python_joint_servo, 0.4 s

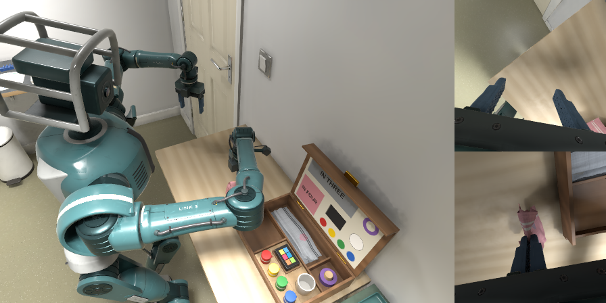R joints 91 9 -99 86 -88 81 -113, 449 23 129, 0 0 -100, 17 -99 0, 3. L joints 110 87 -103 120 -86 96 -98, 346 394 212, 0 0 -100, 76 -65 0, 80. Torso joints 406. Base. Camera 212 -628 944, 20 69 -70, 96 -27 0
right.servo_j([1.592, 0.163, -1.735, 1.497, -1.535, 1.413, -1.980])
right.gripper.move(0.003)
left.servo_j([1.927, 1.520, -1.802, 2.089, -1.494, 1.671, -1.709])
left.gripper.move(0.080)
torso.move(0.406)
base.move(0.000, 0.000, 0.000)

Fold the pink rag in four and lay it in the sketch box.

right.gripper.move(0.004)
